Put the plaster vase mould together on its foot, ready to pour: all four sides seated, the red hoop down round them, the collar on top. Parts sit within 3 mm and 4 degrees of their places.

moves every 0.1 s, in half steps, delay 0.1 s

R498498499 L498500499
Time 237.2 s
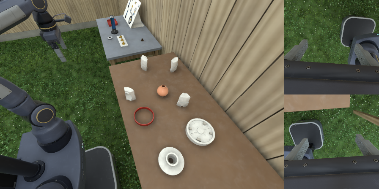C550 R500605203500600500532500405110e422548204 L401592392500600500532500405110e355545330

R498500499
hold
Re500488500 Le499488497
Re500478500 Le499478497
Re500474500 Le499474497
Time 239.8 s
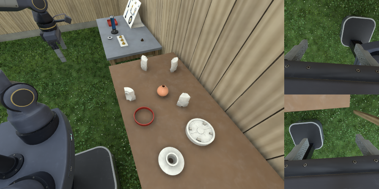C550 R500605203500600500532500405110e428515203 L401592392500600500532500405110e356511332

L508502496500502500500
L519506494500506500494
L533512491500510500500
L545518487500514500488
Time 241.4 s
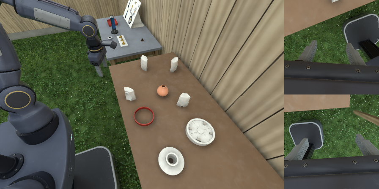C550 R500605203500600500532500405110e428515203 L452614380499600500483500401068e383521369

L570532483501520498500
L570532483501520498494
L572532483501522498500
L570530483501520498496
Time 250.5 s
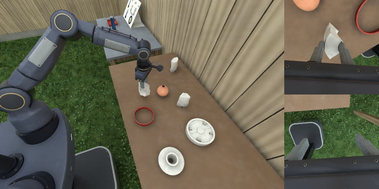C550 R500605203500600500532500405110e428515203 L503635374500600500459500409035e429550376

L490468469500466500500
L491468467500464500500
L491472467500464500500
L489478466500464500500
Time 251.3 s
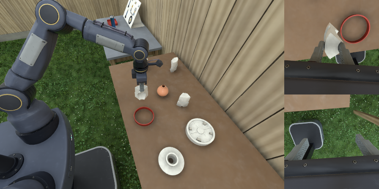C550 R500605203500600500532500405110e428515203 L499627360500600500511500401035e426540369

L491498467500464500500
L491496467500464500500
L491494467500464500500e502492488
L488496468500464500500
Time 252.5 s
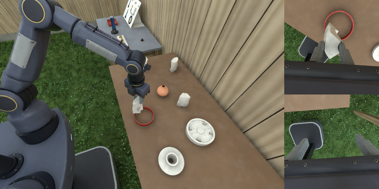C550 R500605203500600500532500405110e428515203 L494627339500600500581500441035e426532356

L490496469500464500500
L492496469500464500500
L491496467500464500500
L491496473500470500500
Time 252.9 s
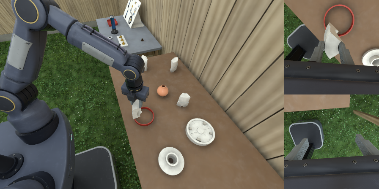C550 R500605203500600500532500405110e428515203 L493626332500600500594500465035e426530351

L492496480501476498500
L496496488500484500500
L496496492498492499500
L497498497
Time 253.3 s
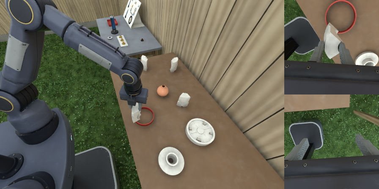C550 R500605203500600500532500405110e428515203 L492626329500600500597500478035e426529349

L496498501500498500500
hold
hold
B501500499
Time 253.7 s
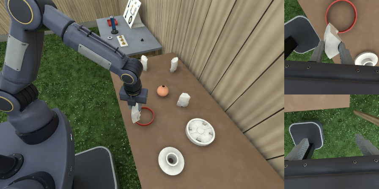C550 R500605203500600500532500405110e428515203 L492626328500600500598500479035e426529349

B507501495
B518503488
B532506480
B544508472
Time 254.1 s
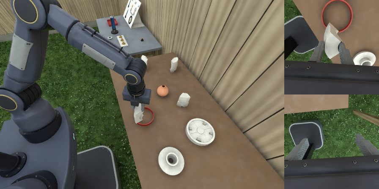C550 R504605202500600500529500404110e433515205 L500626328500600500597500475035e436529351

L503500503 B553509466
B557509463
B560509460
B560509460
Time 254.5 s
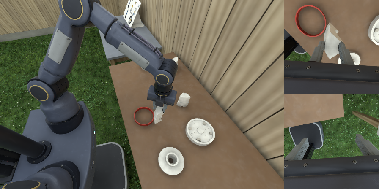C550 R518605200500600500518500402110e447515211 L528626325500600500594500465035e466529355

B557509463
B549508468
B541506473
B527504482
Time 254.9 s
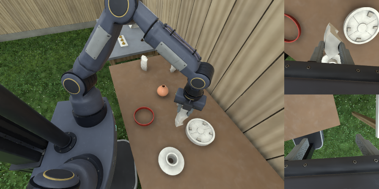C550 R530606196500600500508500400110e460515214 L552626320500600500590500456035e493529356

B515503491
hold
hold
hold
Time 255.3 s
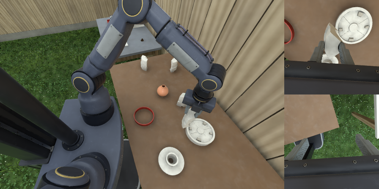C550 R531605195500600500507500400110e462515214 L555626319500600500589500454035e497528356

hold
hold
hold
hold
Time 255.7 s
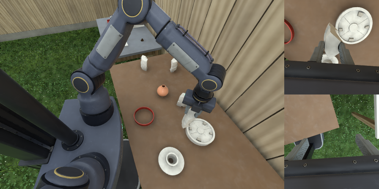C550 R532605195500600500507500400110e462515214 L556626319500600500589500454035e498529356

L502500500
L508504499
L514508499
L520512500
L528516496500502500500
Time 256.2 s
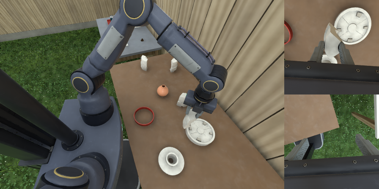C550 R532605195500600500507500400110e462515214 L558628319500600500589500454035e500531354

L533516495
L535518495
L531520495
L520520496
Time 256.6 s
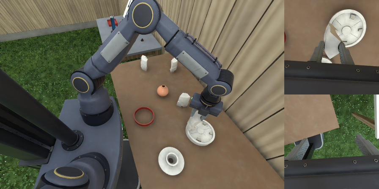C550 R532605195500600500507500400110e462515214 L566632317500600500589500453035e506537351

L510518499
L502514500
L498510502
hold
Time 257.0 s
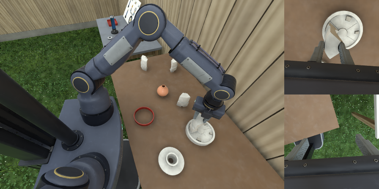C550 R532605195500600500507500400110e462515214 L568636317500600500588500453035e508539351

hold
hold
L498500502500502500500
L498502502
L498506500
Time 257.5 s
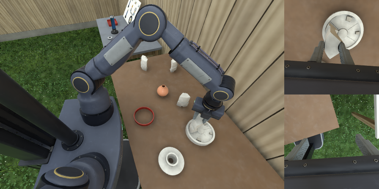C550 R532605195500600500507500400110e462515214 L568637317500600500588500453035e509540351

L498508500
L498508500
L498508502
L498506502
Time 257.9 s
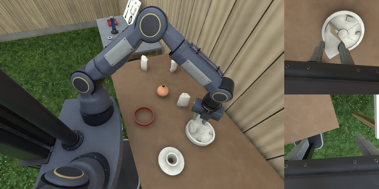C550 R532605195500600500507500400110e462515214 L568639316500600500588500453035e509541350

L498502502
hold
L498498502
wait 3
L498500502500500500515
hold
hold
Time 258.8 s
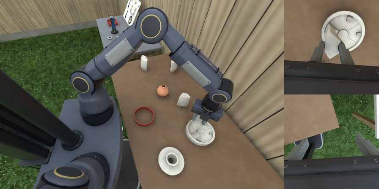C550 R531605195500600500507500400110e462515214 L568640317500600500588500453035e510541350

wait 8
L498500502
hold
hold
L498490502
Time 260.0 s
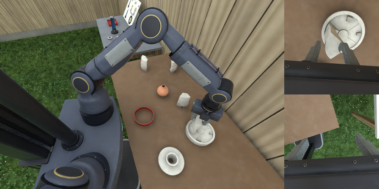C550 R532605195500600500507500400110e462515214 L568640317500600500588500453050e510541350

L498476502
L498458502
L498448504500502500500
L497452512500510500500
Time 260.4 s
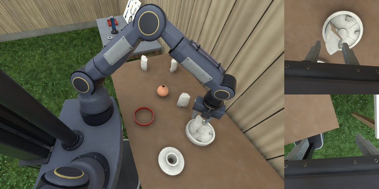C550 R532605195500600500507500400110e462515214 L568632317500600500588500452050e507538351

L496464522500518500500
L495482532500524500500
L493496538500528500500
L493502540500530500500
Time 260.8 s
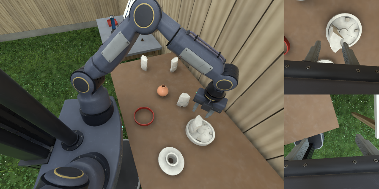C550 R532605195500600500507500400110e462515214 L568628323500600500579500438050e505535356

L493502540500532500500
L493502540500530500500
L493502540500530500500e495504536
L493502538500530500500
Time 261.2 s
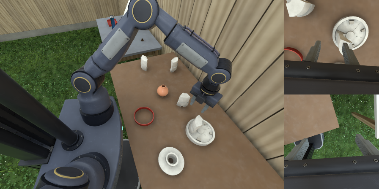C550 R532605195500600500507500400110e462515214 L566629331500600500562500422050e503535362

L493502538500530500500
L495502540500532500500
L495502540500532500500
L495502540500530500500
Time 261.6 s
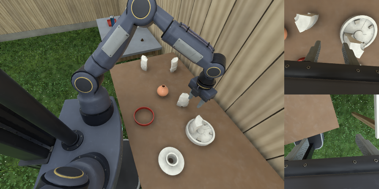C550 R532605195500600500507500400110e462515214 L566629339500600500542500409050e501536368

L495502538500530500500
L495500536500530500500
L495500538500530500500
L493500538500530500500
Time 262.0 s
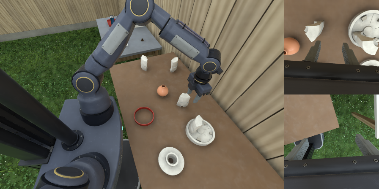C550 R532605195500600500507500400110e462515214 L565630347500600500520500402050e500536374

L493502536500530500500
L493502538500530500500
L493504540500530500503
L495508536500530500500
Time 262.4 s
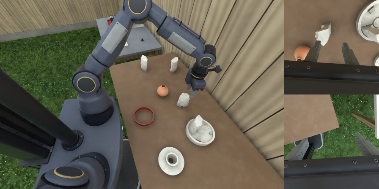C550 R532605195500600500507500400110e462515214 L564631355500600500497500400050e497537379

L495516530500526500500
L496530520500516500500
L497540510
L498534504
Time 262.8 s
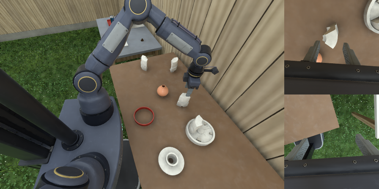C550 R532605196500600500507500400110e462515214 L563637360500600500484500401053e499540382

L498522500
hold
hold
hold
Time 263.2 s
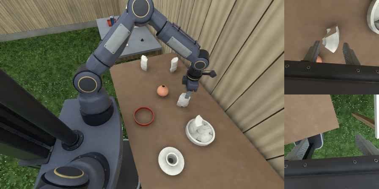C550 R532605196500600500507500400110e462515214 L563640360500600500485500401053e500541382

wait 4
L498502500500500500497
L498506500500500500494
L500510500
L500514500500500500493
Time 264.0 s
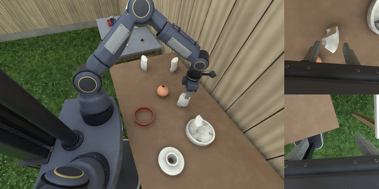C550 R532605195500600500507500400110e462515214 L564641359500600500485500401047e500541381

L498516500500502500497
L498516500
L498510500
L498506500
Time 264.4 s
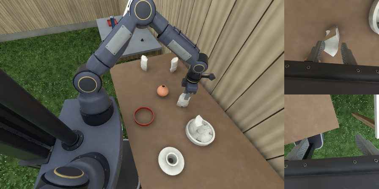C550 R532605196500600500507500400110e462515214 L564644359500600500484500401044e502543381

hold
hold
hold
L496500500500500498496
L496500500500498498493
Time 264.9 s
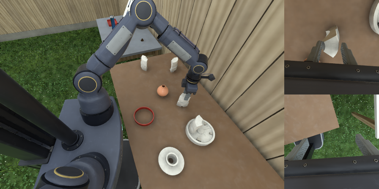C550 R532605196500600500507500400110e462515214 L564645359500600500484500401044e502543381

hold
hold
hold
L498498502500500500493
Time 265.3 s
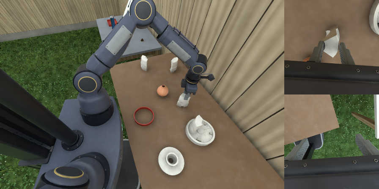C550 R532605196500600500507500400110e462515214 L563645359500600500485500401037e502543381

hold
hold
hold
L498492500500500500493
L498484500500500500504
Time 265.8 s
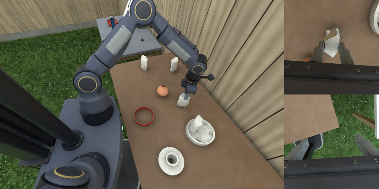C550 R532605196500600500507500400110e462515214 L563645359500600500485500401034e501543381

L498470500e491494507
L498460500e487490507
L498452500e486484501
L500452496e488484495
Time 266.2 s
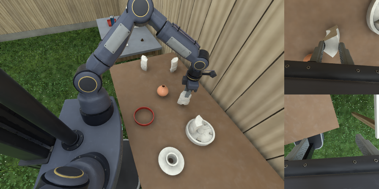C550 R532605196500600500507500400110e462515214 L563637359500600500485500401034e499540382

L509458487498490500500
L516472477500480500500
L525484470500472500500
L531494465500468500500
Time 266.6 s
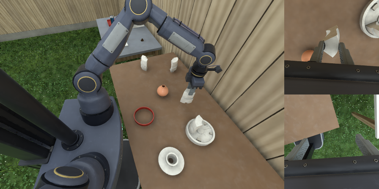C550 R532605196500600500507500400110e462515214 L567631355500600500497500400034e500539378

L533498463500468500500
L531498463500470500500
L531496465500468498500
L533496467500468498500
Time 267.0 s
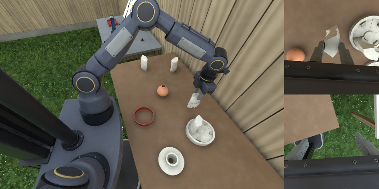C550 R532605195500600500507500400110e462515214 L574631347500600500522500402034e506542371

L533496465500470500500
L533496463500468500500
L533496465500468498500
L531496465498470498500
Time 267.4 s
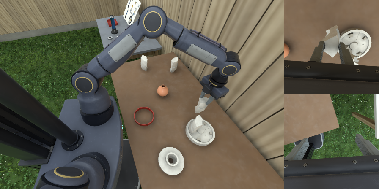C550 R532605195500600500507500400110e462515214 L582630339500600500544500410034e512546363

L529496466498470498500
L525498466500470500500
L517502461500468500500
L509504461500468500500
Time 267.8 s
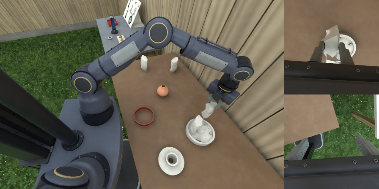C550 R532605195500600500507500400110e462515214 L588631331500600500564500423034e516551355

L501504460500468498500
L496506457500470498500
L494508457500470500500
L496508457500470500500
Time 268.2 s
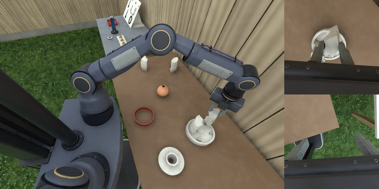C550 R531605195500600500507500400110e462515214 L588632321500600500580500440034e517552348

L495508459498470500500
L495506463498472500500
L495506467500476500500
L494504471500480500500
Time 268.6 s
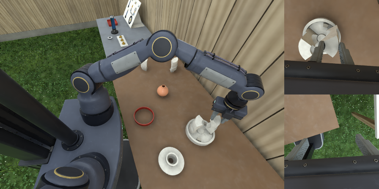C550 R532605195500600500507500400110e462515214 L588634313500600500591500458034e518554342

L496502478500484500500
L497500486500488500500
L497500490500492500500
L497498494500494498500
